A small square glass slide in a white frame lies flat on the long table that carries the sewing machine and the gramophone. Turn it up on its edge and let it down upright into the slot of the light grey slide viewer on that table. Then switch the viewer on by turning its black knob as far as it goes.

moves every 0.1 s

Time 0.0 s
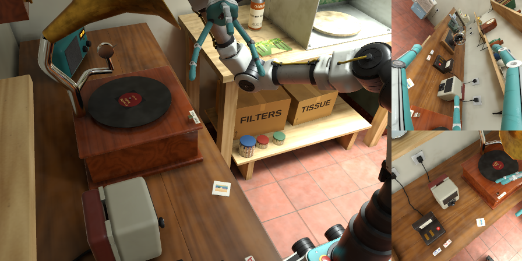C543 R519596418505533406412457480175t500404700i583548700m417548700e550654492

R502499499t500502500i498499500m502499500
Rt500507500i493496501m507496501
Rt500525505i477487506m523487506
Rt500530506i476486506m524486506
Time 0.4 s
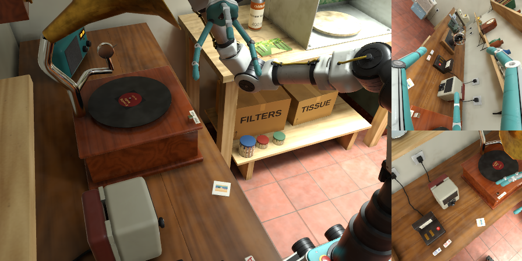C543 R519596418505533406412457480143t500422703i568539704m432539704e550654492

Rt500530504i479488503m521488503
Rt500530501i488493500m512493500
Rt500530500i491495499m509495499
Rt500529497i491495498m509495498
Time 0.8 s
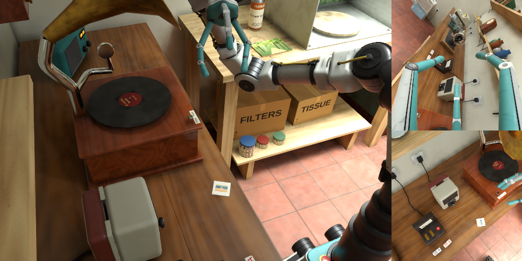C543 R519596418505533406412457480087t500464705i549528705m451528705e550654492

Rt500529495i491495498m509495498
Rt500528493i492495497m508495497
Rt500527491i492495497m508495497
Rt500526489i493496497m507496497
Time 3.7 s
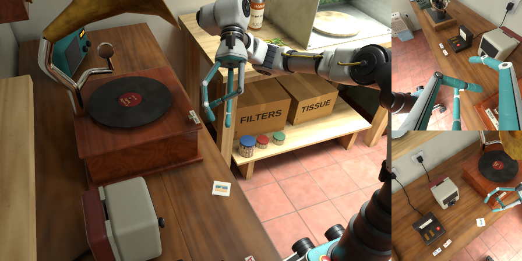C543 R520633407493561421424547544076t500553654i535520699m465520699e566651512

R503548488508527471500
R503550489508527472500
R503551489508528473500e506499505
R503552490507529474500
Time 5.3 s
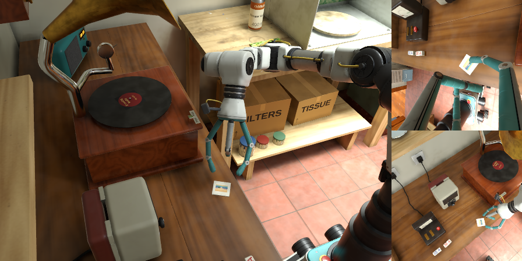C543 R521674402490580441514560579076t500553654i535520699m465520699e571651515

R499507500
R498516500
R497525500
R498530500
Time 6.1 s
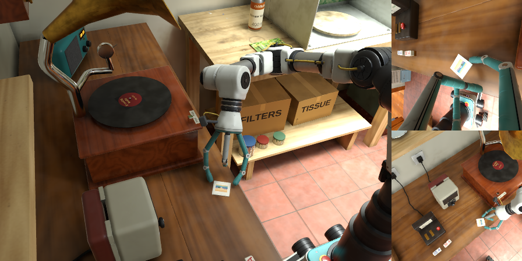C543 R520686402490580440513560579076t500553654i535520699m465520699e575654516

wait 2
Ri500501500m500501500
Ri500502500
Ri488495500m511495500
Ri484493501m516493501
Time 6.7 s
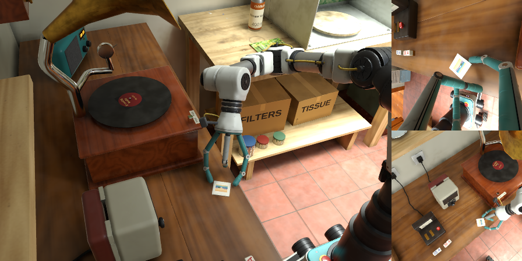C543 R520687402490580441513560579072t500553654i533519699m468519699e575654516

hold
Ri492497500
Ri492499499m507499499
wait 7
R500499499
hold
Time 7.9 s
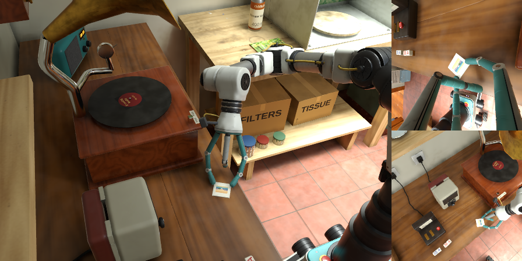C543 R520687402490580441513560579062t500553654i526514701m474514701e575654516

hold
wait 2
R501497499
R501494499
R501490499
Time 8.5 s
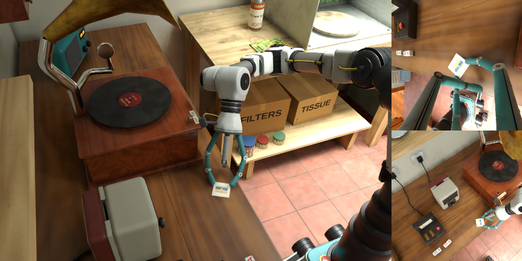C543 R520686402490580441514560579062t500553654i526514701m474514701e575654516

R502485499
R502481499
R501479499
R501483499
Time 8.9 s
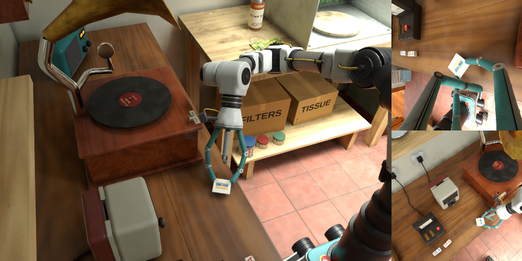C543 R520681402490580441514560579062t500553654i526514701m474514701e573653515

hold
hold
hold
hold
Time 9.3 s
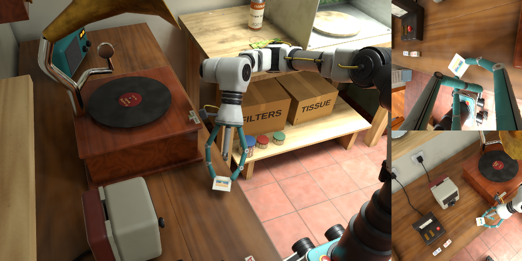C543 R520679402490580441514560579062t500553654i526514701m474514701e572652515

R500492497502499503500
R500484495504497507500
R498473491506494512500
R495465487509491516500
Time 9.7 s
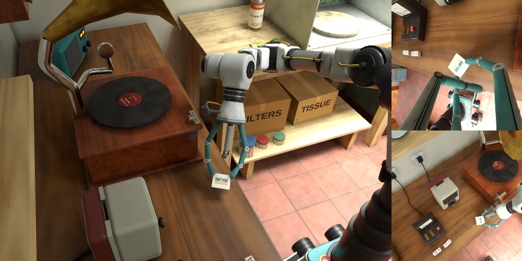C543 R519674401486581443506558581062t500553654i526514701m474514701e569650514

R491458482512488520500
R488454478514486524500
R484453474516484526500
R482453473517482527500
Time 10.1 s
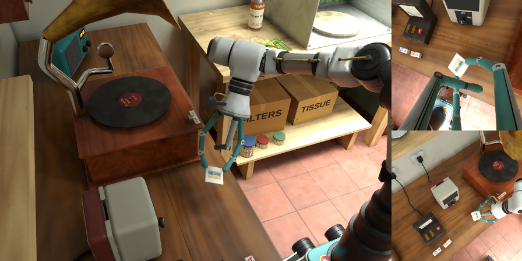C543 R514661395473584453479543588062t500553654i526514701m474514701e555648503

R480455472519481527500
R478458471519481526500
R476462471520481526500e465468460
R475465471521480525500e470464465
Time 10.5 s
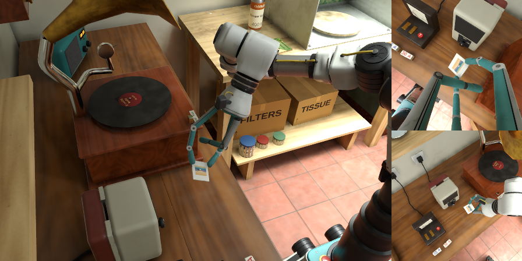C543 R505649387458583463452515587062t500553654i526514701m474514701e541641487

R473468472521480525500
R472471472522479524500
R470474472522479523500
R469477471523479523500
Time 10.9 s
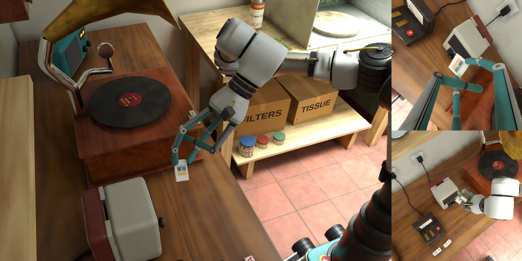C543 R496641380446579470436485575062t500553654i526514701m474514701e533630476

R468480472523479522500
R467483472524478522500
R465486473524478521500
R463489474525478520500
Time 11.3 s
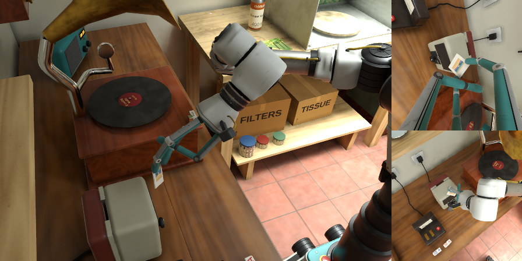C543 R483634370434571476428448546062t500553654i526514701m474514701e529623467

R461493476525477519500
R460498477525477518500
R459503480525476517500
R459507482523476516500
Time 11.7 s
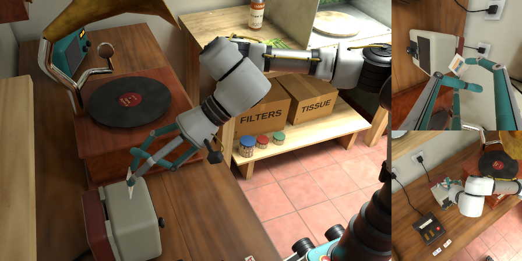C543 R469634363427564477433427511062t500553654i526514701m474514701e528619463

R462511485520478514500
R467513489517481512500
R474512492513485509500
R481510495509488506500
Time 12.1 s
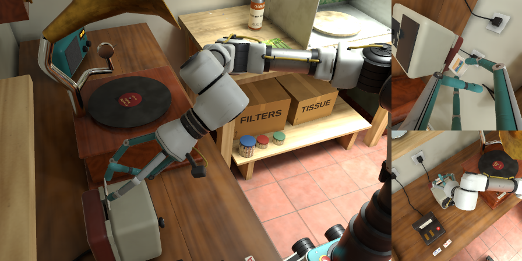C543 R458638359424560473442420484062t500553654i526514701m474514701e528619463

R489506497505492504500
R496503499503496502500
hold
R501499499
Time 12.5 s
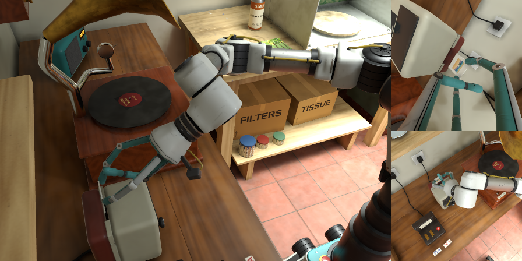C543 R456639359424559472445419478062t500553654i526514701m474514701e528619464

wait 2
R501499499500500499500
R501500499501500498500
R500501499
R500502498501500498500
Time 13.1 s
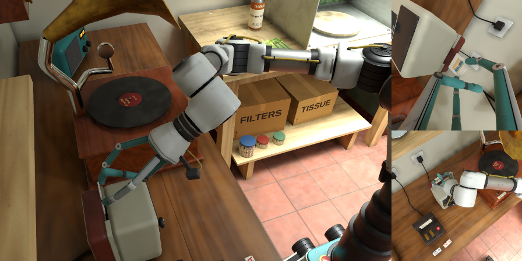C543 R456639359425560472444420478062t500553654i526514701m474514701e528619463

R501504498501500498500
R501505499
R501506499
R501506500
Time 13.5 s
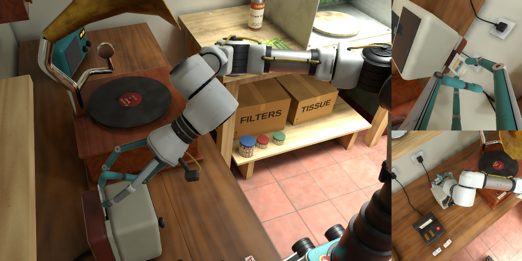C543 R456641359426562473443421477062t500553654i526514701m474514701e528620463

R501506500
R502507499
R502509499
R502511499
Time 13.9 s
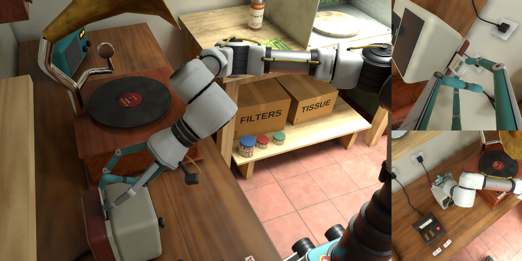C543 R456644359426562473443421477062t500553654i526514701m474514701e528621463

R502513499
R502515500
R502514500
R501512500
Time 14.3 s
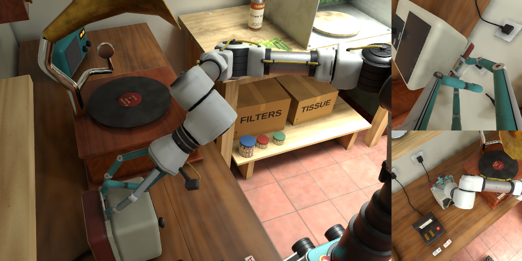C543 R456649359426562473442421477062t500553654i526514701m474514701e528623464

R501508499
R501506499
hold
hold
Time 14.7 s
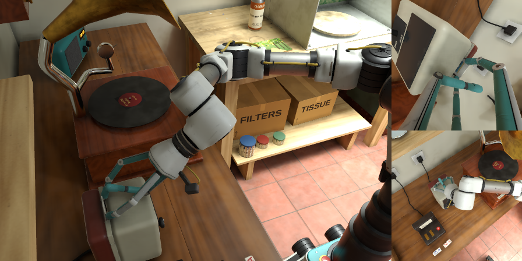C543 R456651359426562473443421477062t500553654i526514701m474514701e528624464

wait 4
R502498500
hold
hold
Ri515509500m485509500
Ri518511500m482511500
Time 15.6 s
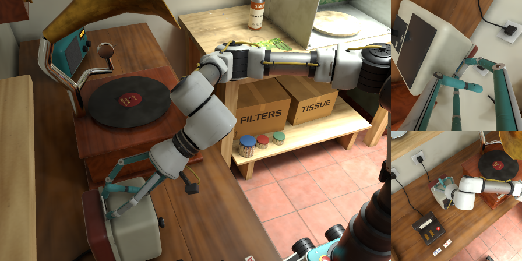C543 R456652359426562473443421477065t500553654i527516701m472516701e528624464

Ri518509499m482510499
Ri503502498m497502498
Ri495498499m505498499
Ri494497499m506497499
